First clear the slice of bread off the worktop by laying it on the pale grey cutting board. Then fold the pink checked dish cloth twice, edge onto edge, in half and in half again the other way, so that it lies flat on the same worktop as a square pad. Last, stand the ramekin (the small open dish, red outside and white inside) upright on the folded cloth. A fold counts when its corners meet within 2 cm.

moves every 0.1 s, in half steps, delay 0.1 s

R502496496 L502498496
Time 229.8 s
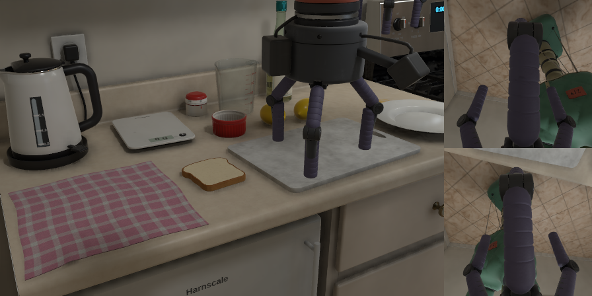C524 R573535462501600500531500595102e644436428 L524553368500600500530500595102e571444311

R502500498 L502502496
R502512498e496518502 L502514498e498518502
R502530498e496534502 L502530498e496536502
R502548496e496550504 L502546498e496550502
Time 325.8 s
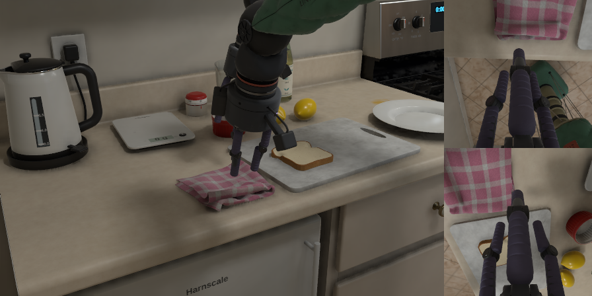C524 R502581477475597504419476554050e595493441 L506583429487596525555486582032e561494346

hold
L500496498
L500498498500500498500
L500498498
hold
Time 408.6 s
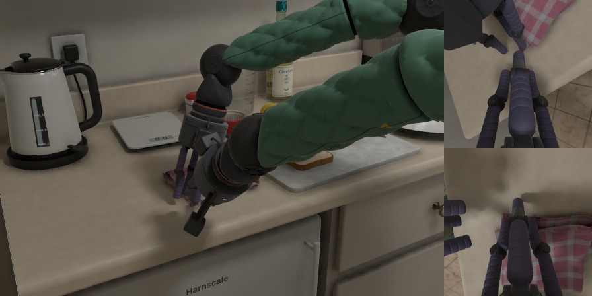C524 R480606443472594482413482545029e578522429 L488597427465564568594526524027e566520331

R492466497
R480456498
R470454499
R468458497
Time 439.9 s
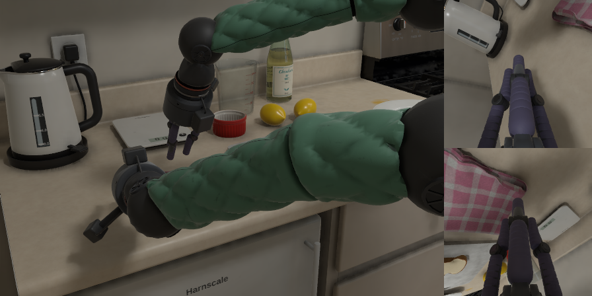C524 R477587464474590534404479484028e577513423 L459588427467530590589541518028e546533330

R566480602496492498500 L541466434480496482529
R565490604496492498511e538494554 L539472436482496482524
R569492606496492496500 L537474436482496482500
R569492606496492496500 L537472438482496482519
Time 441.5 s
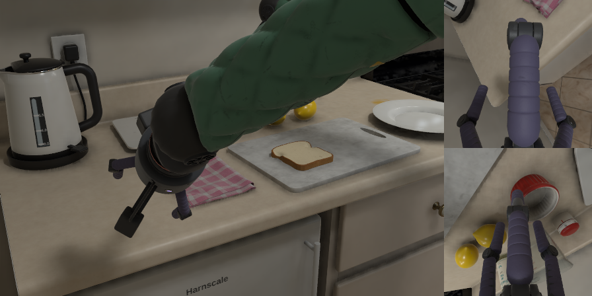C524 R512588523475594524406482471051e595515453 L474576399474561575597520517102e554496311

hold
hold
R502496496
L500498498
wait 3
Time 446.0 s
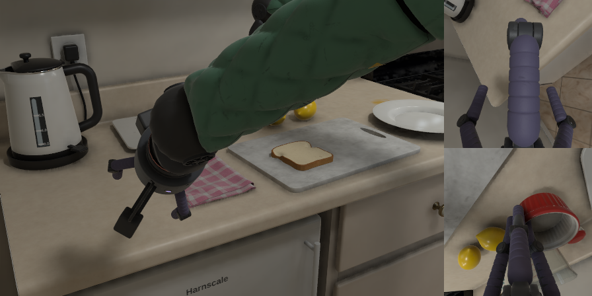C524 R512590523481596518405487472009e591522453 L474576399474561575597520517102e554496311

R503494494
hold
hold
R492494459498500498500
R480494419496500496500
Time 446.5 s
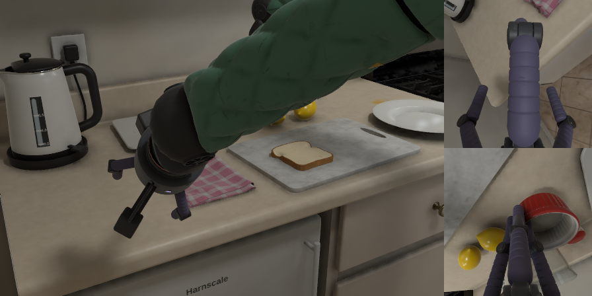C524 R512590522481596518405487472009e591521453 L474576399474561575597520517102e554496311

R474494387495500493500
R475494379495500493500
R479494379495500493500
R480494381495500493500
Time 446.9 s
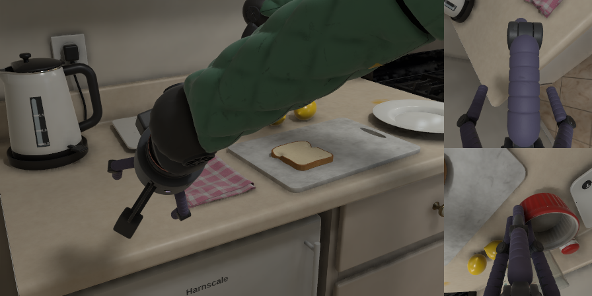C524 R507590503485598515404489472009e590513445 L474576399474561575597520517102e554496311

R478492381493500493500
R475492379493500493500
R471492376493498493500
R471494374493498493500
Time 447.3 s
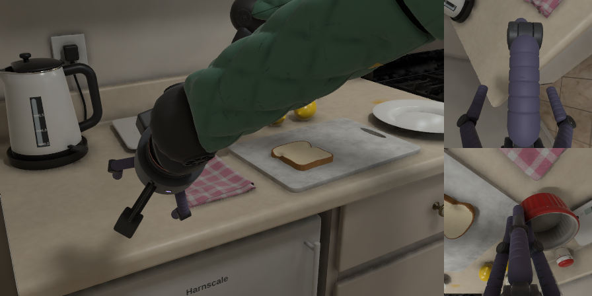C524 R503590482489599511404493473009e587508438 L474576399474561575597520517102e554496311

R473492374492500495500
R477494379494500495500
R483508398494500495500 L502496498
R486524424
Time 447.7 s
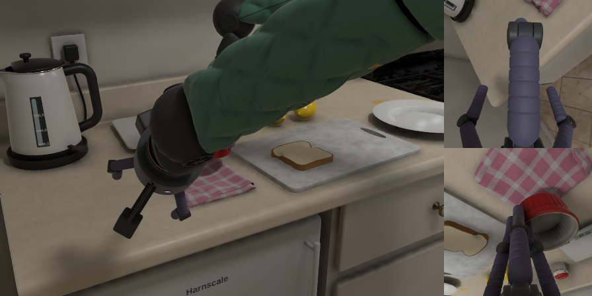C524 R498590460493599507404495473009e584505430 L474576399474561575597520517102e554496311

R490542459496500498500
R496550483
R500546496
R502534500500500502537
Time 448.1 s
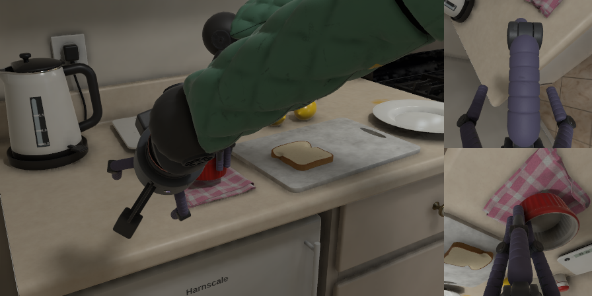C524 R496598453495600505404497473009e581510428 L474576399474561575597520517102e554496311

R502518500
hold
hold
hold
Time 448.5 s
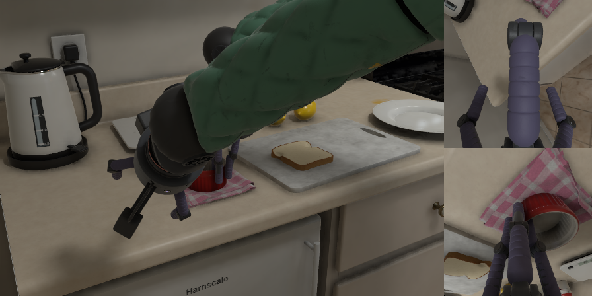C524 R495601453494600505404496473033e580511429 L474576399474561575596520517102e554496311

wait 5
R502496500
hold
hold
R502498500
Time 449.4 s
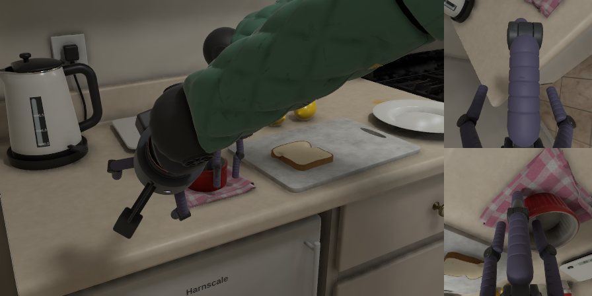C524 R495602453494600505404496473046e580511429 L474576399474561575597520517102e554496311

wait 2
R504470496e501502494
R505442494500500500504
R509418491
R518416484500500500520
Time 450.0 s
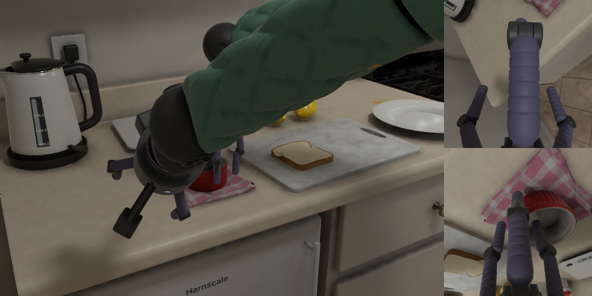C524 R495598453494600505404496473047e581510428 L474576399474561575597520517102e554496311

R529422471
R540426460500500500538
R551432453
R558434448500500498534
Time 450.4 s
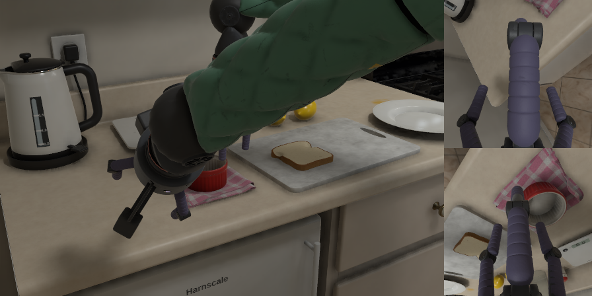C524 R501582448494600505404496473077e590496425 L474576399474561575597520517102e554496311

R560434444
R558436446
R540456462
hold
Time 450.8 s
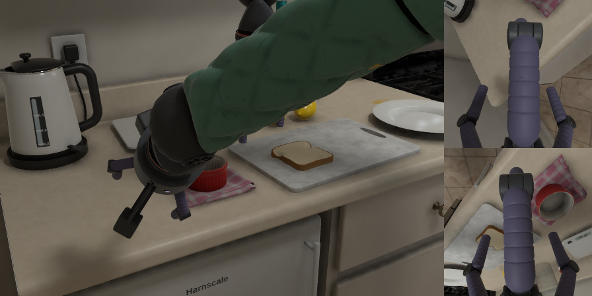C524 R511571438494600506404496473102e600485422 L474576399474561575597520517102e554497311

R507494495
hold
hold
hold
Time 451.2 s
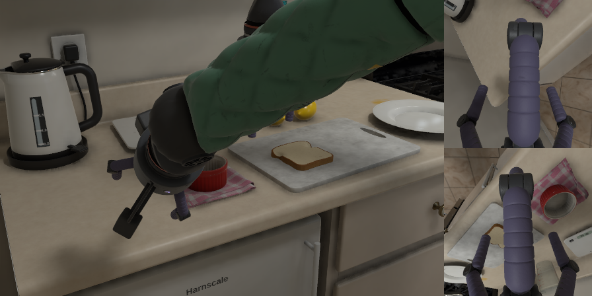C524 R512570437495600505404496473102e600485422 L474576399474561575597520517102e554497311

hold
hold
hold
hold
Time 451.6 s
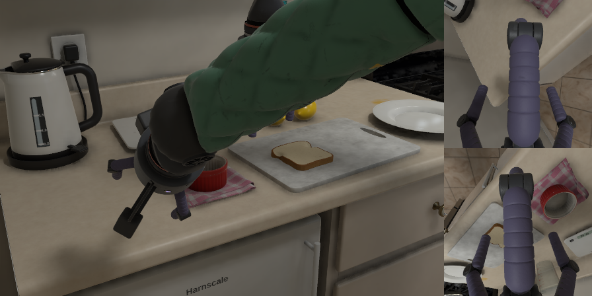C524 R512570437495600505404497473102e600485422 L474576399474561575597520517102e554497311

hold
hold
hold
hold
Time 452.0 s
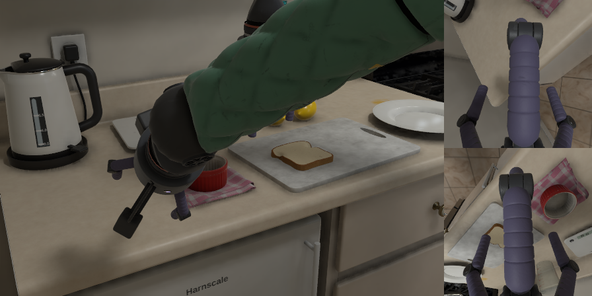C524 R512570437495600505404497473102e600485422 L474576399474561575597520517102e554496311

hold
hold
hold
hold
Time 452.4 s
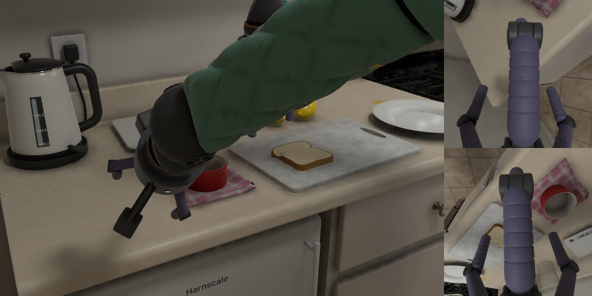C524 R512570437495600505404497473102e600485422 L474576399474561575597520517102e554496311

done
